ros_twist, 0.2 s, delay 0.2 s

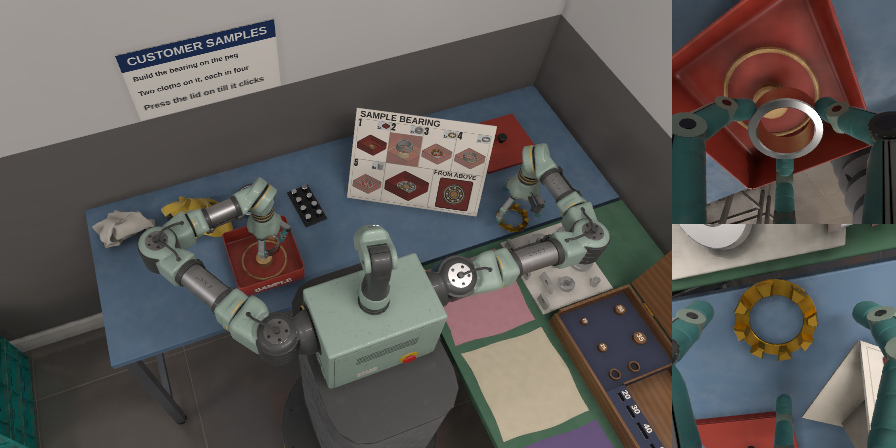R 308 -614 67, 0 0 -100, 65 76 0, 129, tips 0 -73 147, 63 36 147, -63 36 147. L 429 144 101, 0 -1 -100, 0 -100 1, 60, tips 0 39 146, 31 -18 146, -34 -19 146. Base. Camera -448 269 1560, 50 -19 -84, -35 -94 1

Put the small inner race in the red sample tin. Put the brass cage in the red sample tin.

right_twist: {linear: {x: -0.001, y: -0.003, z: -0.071}, angular: {x: 0.00, y: 0.02, z: -0.03}}
right_gripper: {position: 0.136}
right_thumb: {thumb_x: 0.000, thumb_y: 0.000, thumb_z: 0.000}
right_index: {index_x: 0.000, index_y: 0.000, index_z: 0.000}
right_middle: {middle_x: 0.000, middle_y: 0.000, middle_z: 0.000}
left_twist: {linear: {x: 0.005, y: 0.003, z: -0.056}, angular: {x: 0.00, y: 0.00, z: 0.00}}
left_gripper: {position: 0.045}
left_thumb: {thumb_x: 0.000, thumb_y: 0.000, thumb_z: 0.000}
left_index: {index_x: 0.000, index_y: 0.000, index_z: 0.000}
left_middle: {middle_x: 0.000, middle_y: 0.000, middle_z: 0.000}
cmd_vel: {linear: {x: 0.000, y: 0.000}, angular: {z: 0.00}}
